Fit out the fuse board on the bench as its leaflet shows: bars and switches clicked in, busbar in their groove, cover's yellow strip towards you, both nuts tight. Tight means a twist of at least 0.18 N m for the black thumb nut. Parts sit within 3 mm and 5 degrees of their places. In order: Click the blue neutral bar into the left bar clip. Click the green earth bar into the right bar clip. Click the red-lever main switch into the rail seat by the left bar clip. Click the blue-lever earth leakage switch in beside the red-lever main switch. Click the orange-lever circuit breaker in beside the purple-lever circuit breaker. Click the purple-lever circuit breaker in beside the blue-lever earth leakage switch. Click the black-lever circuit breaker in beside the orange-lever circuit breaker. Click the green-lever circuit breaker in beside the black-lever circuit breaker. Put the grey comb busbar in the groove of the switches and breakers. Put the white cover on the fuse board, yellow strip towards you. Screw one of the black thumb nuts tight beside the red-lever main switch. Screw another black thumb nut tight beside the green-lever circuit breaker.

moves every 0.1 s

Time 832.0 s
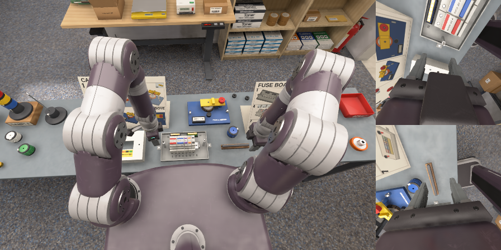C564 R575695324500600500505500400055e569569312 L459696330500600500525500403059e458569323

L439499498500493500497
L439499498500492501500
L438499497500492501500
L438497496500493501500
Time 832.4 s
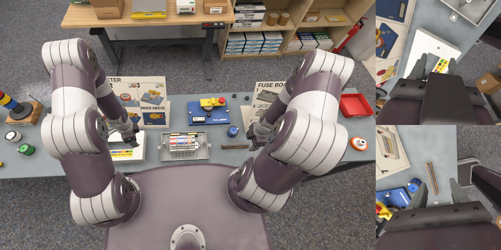C564 R575695324500600500505500400055e569569312 L436696328501600500534500406056e434569321

L441495496500493501500
R500499499 L449495496499494501500
L457496497500495500500
L457496497500495500504
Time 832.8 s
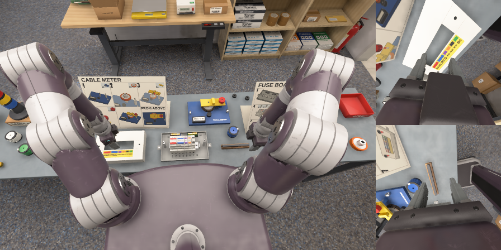C564 R575695324500600500505500400055e570569312 L414696325500600500542500409056e417569316

L450497495500494500500
L442498492500493500500
L439499490500493500500
L439500490500493501500
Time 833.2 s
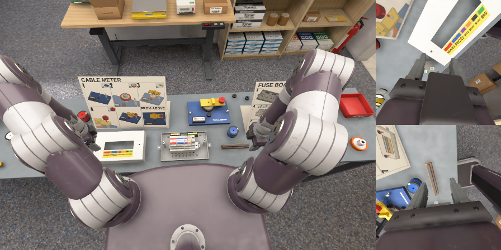C564 R575695324500600500505500400055e570569312 L388695322501600500552499414060e403571306

L443502491500493501500
L448505491500493501503
L459509493500495501500
L472511495500497501500
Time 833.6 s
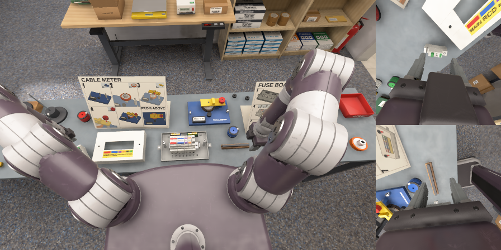C564 R575695324500600500505500400055e570569312 L367697319501600500559499419063e392578300

L485511497500498501496
L494509498
L499504499
hold
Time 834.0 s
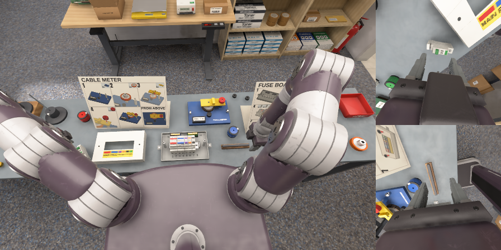C564 R575695324500600500505500400055e570569312 L363701318501600500561499421059e390583299

L501499499500500501500
hold
hold
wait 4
L502499499
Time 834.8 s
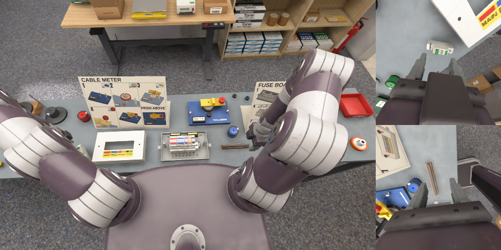C564 R575695324500600500505500400055e570569312 L363701318500600500561500421059e390582299

hold
hold
L500500500
L502508499
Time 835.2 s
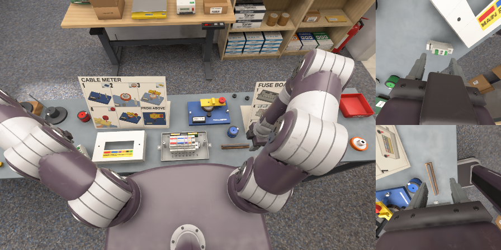C564 R575695324500600500505500400055e570569312 L363701318500600500561500421059e390583299

L503516498
L503519498
L502519499501500500500
L501515499
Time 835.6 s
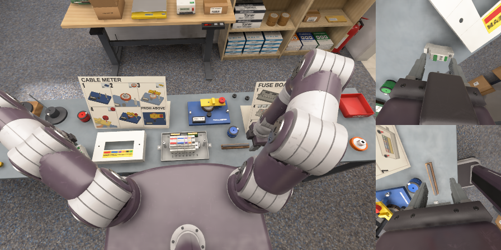C564 R575695324500600500505500400055e570569312 L364709318501600500561500421059e388589300

L501509499
L501504499
hold
L501499499
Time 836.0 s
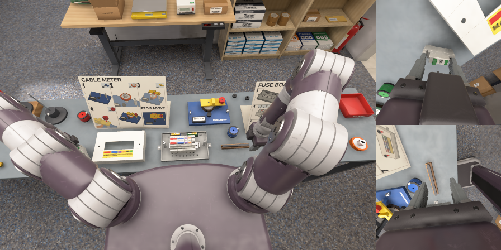C564 R575695324500600500505500400055e570569312 L364712318501600500561500421059e388592301

L501499499500500501460
L501499499500500500460
L501499499500500500460
L500499499500500500490
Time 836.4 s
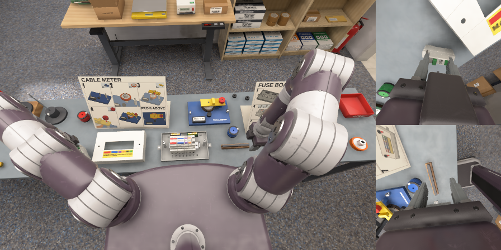C564 R575695324500600500505500400055e570569312 L364712318500600500561500421045e388592301

L501499499500500500490
L501499499500500500490
hold
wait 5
L500492500
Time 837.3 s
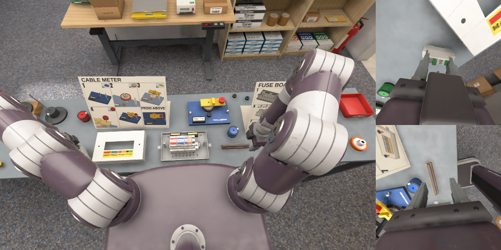C564 R575695324500600500505500400055e570569312 L364712318500600500561500421044e388592301

L500484500
L500472500
L502463500500499500500
L511459501500495500500
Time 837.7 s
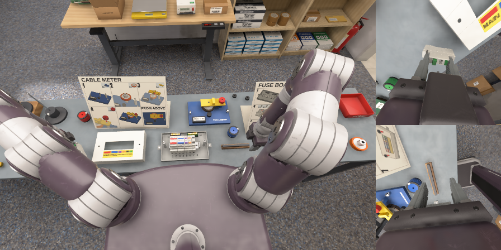C564 R575695324500600500505500400055e570569312 L364702318500600501561501421044e390582299

L523462501500490500500
L536471503500484499500
L547481506500478499500
L556490508500474499500
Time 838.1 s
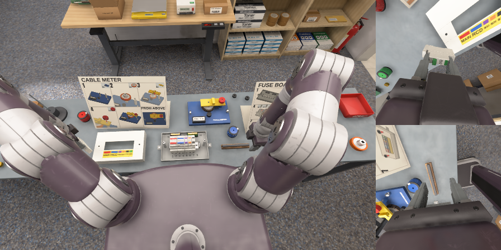C564 R575695324500600500505500400055e570569312 L375690320499600501575501434044e400568301

L561496509500472499500
L563498508500470499500
L563497508500470499500
L562496508500470498500
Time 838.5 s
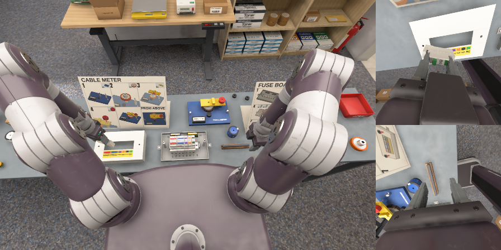C564 R575695324500600500505500400055e570569312 L404688324499600501597501476044e415563309

L561497507500471498500
L561496508500471499500
L560495509500471499500
L561495509500470499500
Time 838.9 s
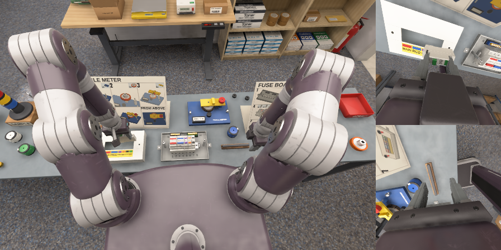C564 R575695324500600500505500400055e570569312 L427687327500600501599500514044e433561317

L562493508499470500500
L562492507499471499500
L562493506500471499500
L562493506500470500500
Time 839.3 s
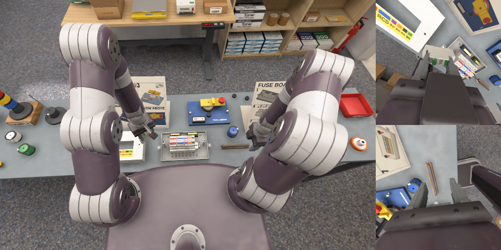C564 R575695324500600500505500400055e569569312 L457686330500600501580500560044e456559320

Re500500499 L563493505499470500500e550498488
L563492505499471500500e546499482
Re499501499 L564493503499471500500e543502477
L565492503500469501500
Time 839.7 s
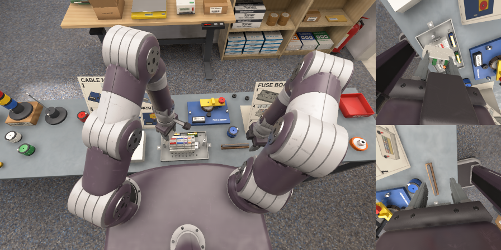C564 R575694324500600500505500400055e569568312 L483684331500600500547501588044e476559314

L564497502501470500500
L558503501501472499500
L550507499500476498500
L537518498500482498500
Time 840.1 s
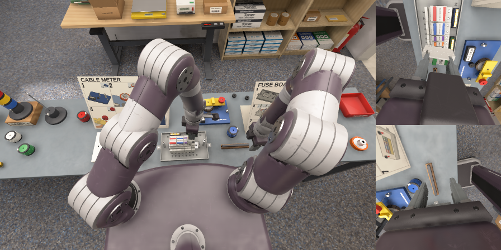C564 R575695324500600500505500400055e569568312 L508685332499600500508500600044e491563310

L525528498500487499500
L513532498501493499500
L504532498501497499500
L499526499
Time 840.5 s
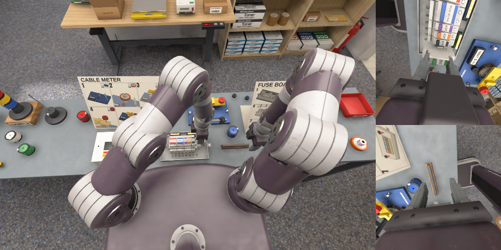C564 R575694324500600500505500400055e569568312 L515698332500600500495500600044e499575312

L497517499
L498508499
hold
hold
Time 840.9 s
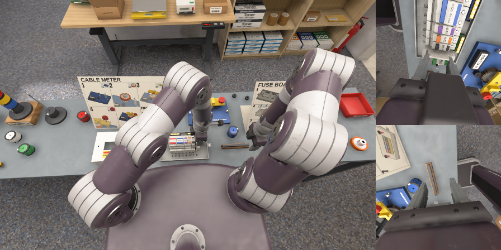C564 R575694324500600500505500400055e569568312 L515703332500600500495500600044e499580314

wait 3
L498499499
hold
L498499499
hold
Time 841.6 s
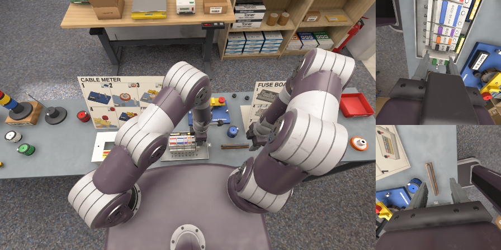C564 R575694324500600500505500400055e569568312 L514703332500600500495500600044e499580314

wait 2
L498500499
L496501500
L496503500
L498504499
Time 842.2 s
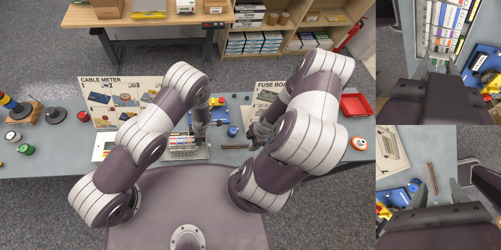C564 R575694324500600500505500400055e569568312 L513704332500600500495500600044e499580314

L499504499
L499503499
L499503499
L499504499
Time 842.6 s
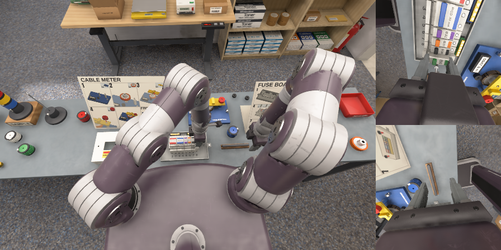C564 R575694324500600500505500400055e569568312 L513706332500600500495500600044e499582315

L499504499
L499504499
L499504499
L499504499
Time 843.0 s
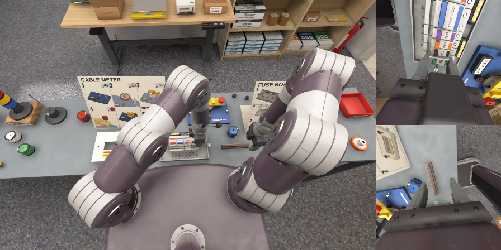C564 R575694324500600500505500400055e569568312 L513708332500600500495500600044e500584316

L499504499
L500504499
L500504499
L499504499
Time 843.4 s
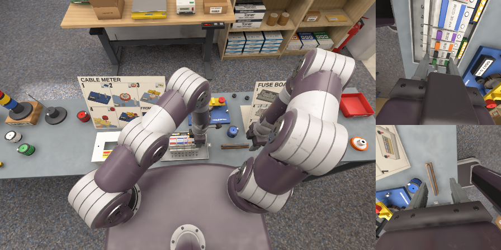C564 R575694324500600500505500400055e569568312 L513710332500600500495500600045e500586316

L498505499
L498507499
L499499500
L499499499
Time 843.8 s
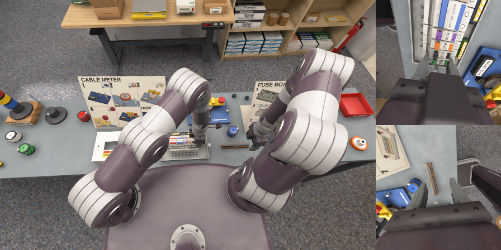C564 R575695324500600500505500400055e569569313 L513710332500600500495500600044e500586317

hold
hold
hold
hold
L499499499500500500514
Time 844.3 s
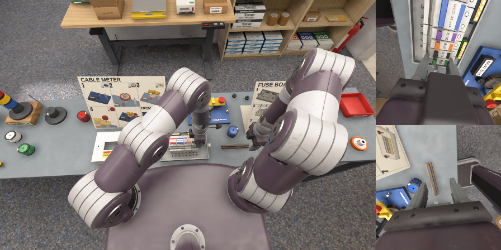C564 R575694324500600500505500400055e569568312 L513710332500600500495500600044e500586316

L498499499500500499511
hold
L499500499500500500500
L499499499
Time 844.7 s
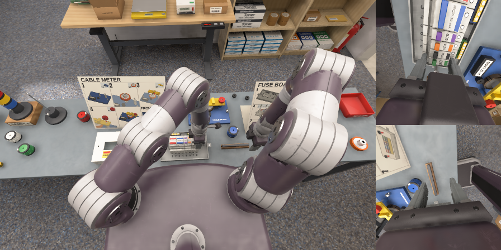C564 R575694324500600500505500400055e569568312 L513710332501600500495500600055e500586316

R499500498 L499492499
R498501497 L499485499
R493501499e494503497 L494477500e499492498
R486503502500500500496e487505497 L487471500
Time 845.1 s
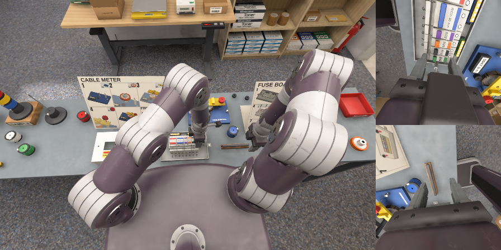C564 R574695323500600500505500400055e568569312 L513706332500600500495500600055e498581315

R474506504e479509499 L473472501e491484498
R463510506500500500487e471512503 L459478503500500500504
R455515509e466516506 L446487505e481488506
R451519510501500500489e463520507 L437497504
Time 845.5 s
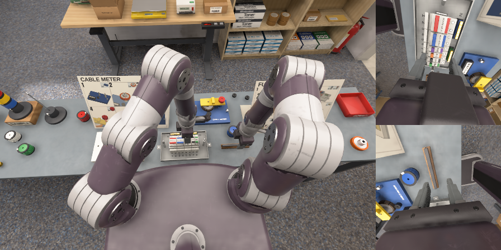C564 R559700327500600499505499400042e556574313 L496695334500600501495499600059e487570318

R457520508e468521508 L434501504e474498513
R469521506500500500494e477522506 L433503504e451500519
R482517503e487518503 L434502504e447500517
R491512501 L435501505499500500503
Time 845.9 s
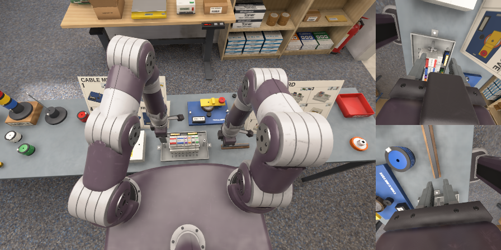C564 R546709329501600499505499400025e546584315 L468697334500600501495499600059e466570325

R496506499501500501500 L436500505
L435500507500500500504
L434500509e443503495
L434500511
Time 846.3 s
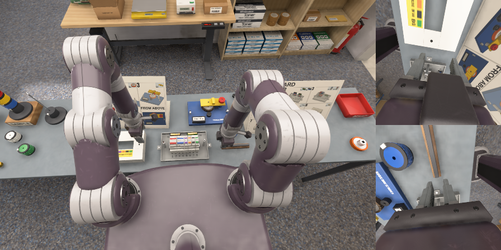C564 R545711329500600500505500400025e545585316 L440698336500600500495500600065e441571327

L437501511
L440504509500500500504
L451509505
L465511503
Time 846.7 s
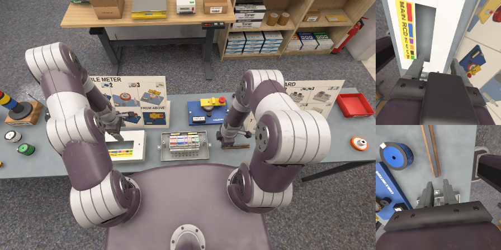C564 R546710329500600500505500400025e546585316 L416700339501600500495500600069e423575323

L479510502
L491508501
L498505499
hold
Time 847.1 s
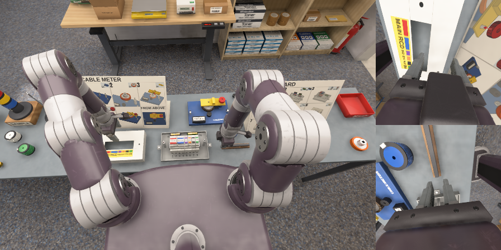C564 R545710329500600500505500400025e546585316 L410704340500600500495500600069e419579323

hold
L500499500
R501500499
R501507500
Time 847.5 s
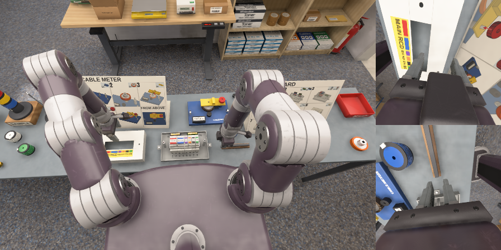C564 R546711329500600500505500400025e546585316 L410704340500600500495500600069e419579323

R500514500500499500500e500516499 Le500500500
R500517499e499518499 Le500500500
R501517500
R501514499
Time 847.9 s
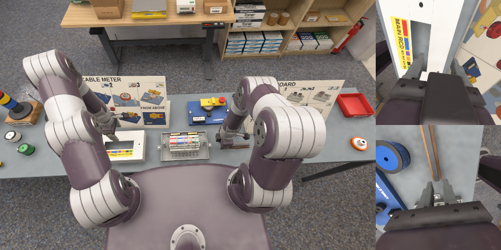C564 R546718330500600500506500400025e546592317 L410704340500600500495500600069e419579323

R500510499
R500504499
hold
hold
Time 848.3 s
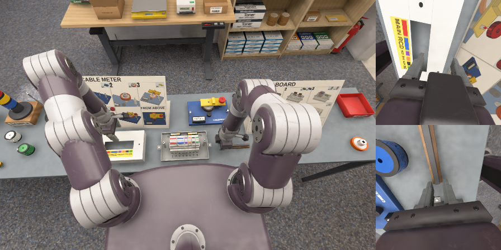C564 R545720330500600500506500400025e546594317 L410704340500600500495500600069e419579323

R501500499501500500475
hold
R500499499500500500500
hold
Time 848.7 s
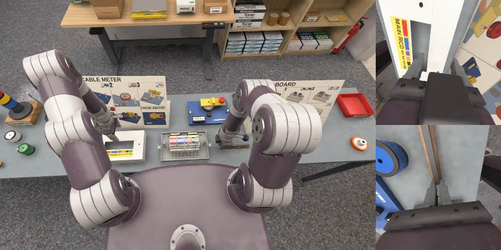C564 R545721330500600500506500400010e546594317 L410704340500600500495500600069e419579323

hold
hold
R501491499
R501481498
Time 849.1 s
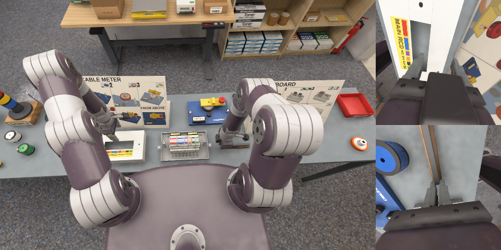C564 R546718329500600500506500400010e546593317 L410704340500600500495500600069e419579323

R500468497
R498459497
R490456497
R480460496
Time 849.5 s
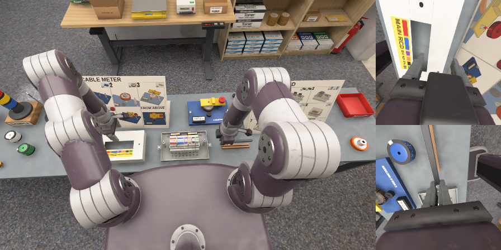C564 R542701329500600501506501400010e544578311 L410704340500600500495500600069e418579323

R466472495
R453486494
R442495493
R436499492
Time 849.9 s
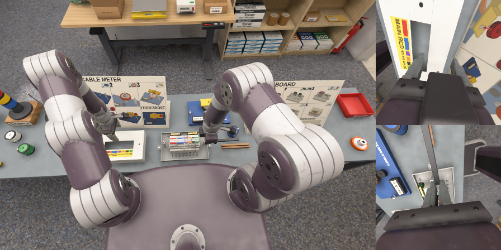C564 R521695326502600500506500400010e531572306 L410704340500600500495500600069e419579323

R435500491e462507489 Le500499500
R436501490
R437501490500501502500
R437502491
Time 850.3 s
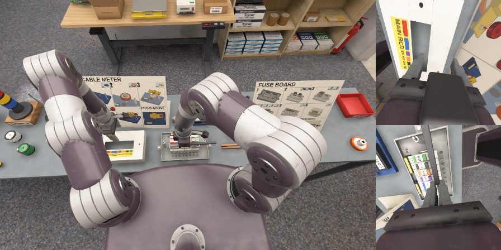C564 R494696323501600501505501400010e515575301 L410704340500600500495500600069e419579324

R442505492
R449510494
R463514497 L501499499
R478516500
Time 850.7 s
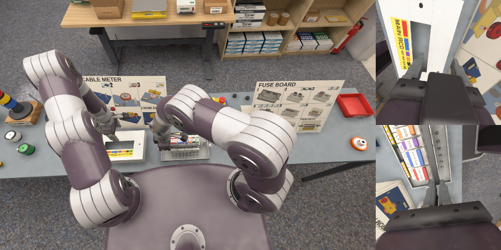C564 R476701321501600500505500400010e503582299 L411704340500600500495500600069e419579324

R489515502
R497512502
R500506501
hold
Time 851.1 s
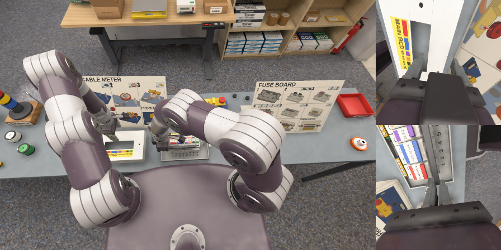C564 R473706321500600500505500400010e500588300 L411704340500600500495500600069e419579323

R501499499500500500500
hold
R501500499
R503501500500500498500
R505502500500500496500
R505503500500499496500
